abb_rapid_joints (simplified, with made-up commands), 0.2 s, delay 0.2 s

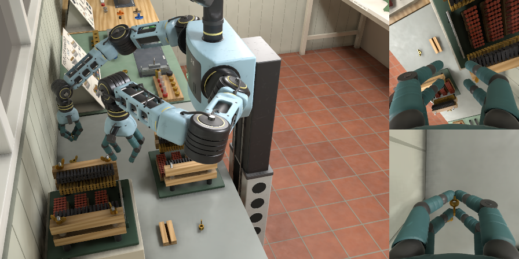R joints 77 34 -110 56 -84 61 11, 567 -292 68, 0 0 -100, -98 -19 0, 0, tips 19 -6 130, 19 8 130, -19 7 131, -19 -7 131. L joints 117 65 -104 126 105 -92 -143, 378 224 345, 0 0 -100, 92 -39 0, 35, tips 19 25 131, 19 -25 131, -19 -26 131, -19 25 131. Torso joints 865. Base. Camera 401 1188 1115, -19 -79 -59, -97 24 -1
T_ROB_R: MoveAbsJ [77.4,34.1,-110.1,56.1,-83.7,61.4,11.4], v10, fine, tool0;
T_ROB_R: g_MoveTo 0.0;
T_ROB_R: Set_thumb [18.5,-5.8,130.1];
T_ROB_R: Set_index [18.6,7.8,130.5];
T_ROB_R: Set_middle [-18.6,6.9,130.5];
T_ROB_R: Set_ring [-18.6,-6.7,130.5];
T_ROB_L: MoveAbsJ [116.6,65.2,-104.2,126.3,104.6,-91.6,-143.2], v10, fine, tool0;
T_ROB_L: g_MoveTo 34.7;
T_ROB_L: Set_thumb [18.6,25.5,131.3];
T_ROB_L: Set_index [18.6,-25.4,131.1];
T_ROB_L: Set_middle [-18.6,-25.6,131.0];
T_ROB_L: Set_ring [-18.6,25.3,130.9];
Set_torso [865.4];
Set_base [0.0,0.0,0.0];

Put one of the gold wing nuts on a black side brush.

T_ROB_R: MoveAbsJ [78.9,35.5,-110.7,60.6,-84.7,61.8,15.0], v100, fine, tool0;
T_ROB_R: g_MoveTo 0.3;
T_ROB_R: Set_thumb [18.5,14.2,117.9];
T_ROB_R: Set_index [18.6,-23.6,108.9];
T_ROB_R: Set_middle [-18.6,-23.4,109.1];
T_ROB_R: Set_ring [-18.6,23.5,109.1];
T_ROB_L: MoveAbsJ [116.6,65.3,-104.2,126.4,104.6,-91.6,-143.2], v10, fine, tool0;
T_ROB_L: g_MoveTo 34.9;
T_ROB_L: Set_index [18.6,-25.9,131.0];
T_ROB_L: Set_middle [-18.6,-25.6,131.1];
T_ROB_L: Set_ring [-18.6,24.8,130.8];
Set_base [-0.1,-0.1,0.0];
